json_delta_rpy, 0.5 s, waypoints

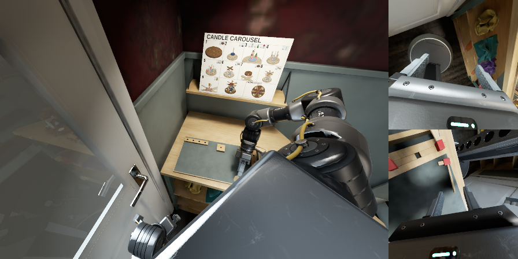R 234 -449 64, -30 49 -82, -42 71 57, 47. L 253 -19 60, 13 -22 -97, 7 -97 23, 110. Base. Head -38 47. Camera 113 -50 749, 54 -42 -73, -62 -79 0

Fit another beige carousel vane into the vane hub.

{"right": {"position": {"x": -11.1, "y": 16.9, "z": -29.6}, "rotation": {"roll": 0.1, "pitch": 0.0, "yaw": -0.9}, "grip": 0.35}, "left": {"position": {"x": 0.1, "y": 0.0, "z": 0.0}}, "base": {"forward": -0.1, "left": -0.1, "turn_left": 0.0}}
